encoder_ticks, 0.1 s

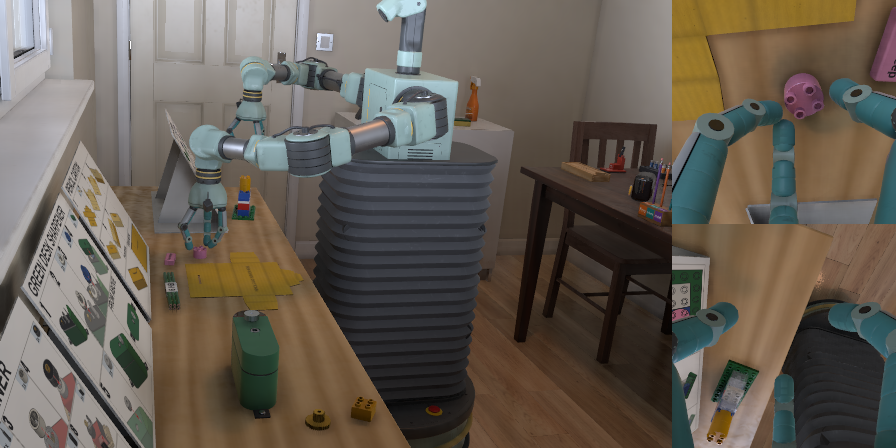R joints 97 77 -92 119 -127 114 17, 385 -410 153, 2 -3 -100, -98 21 -2, 76, tips 0 -46 147, 39 23 146, -40 23 147. L joints 79 31 -88 84 -132 103 46, 557 178 36, 0 0 -100, 90 43 0, 28, tips 0 46 146, 8 -5 147, -9 -5 147. Torso joints 253. Base. Camera 686 1840 598, -25 -92 -29, -97 24 7
3150,2922,997,3405,606,3350,2236,76,0,-46,147,39,23,146,-40,23,147,2946,2404,1050,3003,551,3222,2575,28,0,46,146,8,-5,147,-9,-5,147,253,0,0,2048

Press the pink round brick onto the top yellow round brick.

3150,2922,997,3405,606,3350,2236,77,0,-47,146,39,23,146,-39,23,147,2943,2402,1049,2998,551,3219,2574,28,0,46,146,9,-5,147,-9,-5,147,253,0,0,2048
